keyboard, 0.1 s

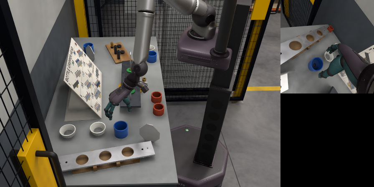R -94 894 946, 1 100 0, -88 1 -48, 87, tips 15 -4 125, 24 98 125, 6 98 125, -10 40 67, -22 39 60. Base. Camera 1033, 0 63 77, 100 0 0

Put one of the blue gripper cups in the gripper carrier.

> f12
